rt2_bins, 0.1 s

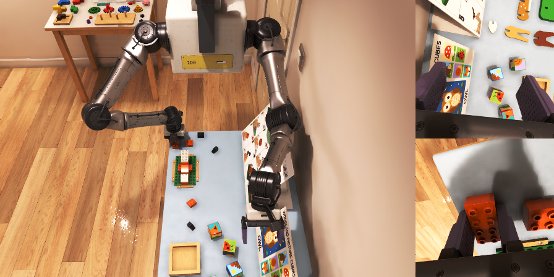R 185 -161 19, 0 0 -100, 3 100 0, 32. L 794 162 307, 57 0 -82, 0 -100 0, 94. Base. Camera 1211 20 1285, -64 -2 -77, 0 100 -2

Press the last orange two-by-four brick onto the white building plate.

0 128 128 128 128 128 128 255 128 128 128 128 128 128 0 128 128 128
